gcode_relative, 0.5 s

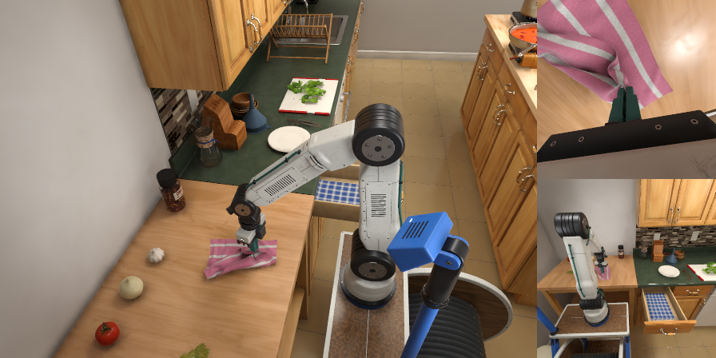R 615 -18 966, 0 0 -100, -21 -98 0, 2. Camera 305 666 1924, 24 -71 -66, -96 -26 -8

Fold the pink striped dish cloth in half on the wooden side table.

G91 G1 X5.2 Y10.2 Z1.4 A-0.1 B0.0 C3.2 S0.0
